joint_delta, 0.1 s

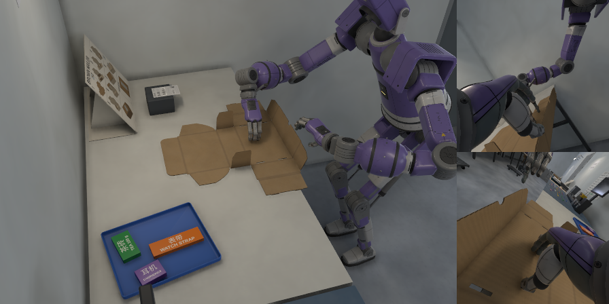R joints 72 20 -31 81 67 -88 -54, 544 -69 17, 1 -1 -100, 8 100 -1, 63, tips 15 8 124, 21 86 125, 4 86 125, -12 86 122. L joints 42 66 -27 117 134 -42 -76, 411 123 116, 14 -63 -77, -20 74 -64, 55, tips 15 -12 124, 21 -82 126, 4 -82 125, -12 -83 122. Torso joints 384. Base. Camera 1015 1231 1063, -21 -74 -64, -96 27 0

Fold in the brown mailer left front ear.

R498499491493490498500499i500500500m501499501r500500500 L492453490421527411399499t500501500i500500500m500500500r500500500
